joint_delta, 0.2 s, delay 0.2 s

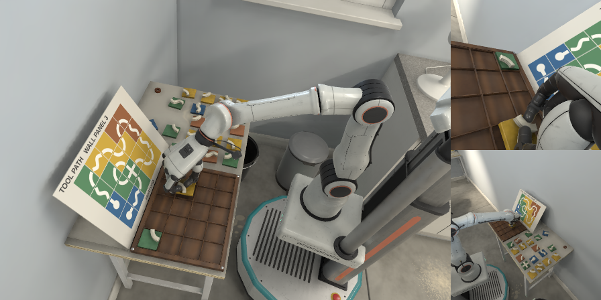R joints -16 2 112 28 47 -77, 552 259 43, 3 5 -100, 56 83 6, 0, tips 25 52 154, 26 81 156, 9 64 89, -14 60 79, -31 59 72. Torso joints 281. Base. Camera 312 756 930, 14 -62 -77, -93 -35 11

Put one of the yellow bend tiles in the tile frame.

R494511503484491533500t501506497i501494497m500500500r500500500l501500500 B500500500
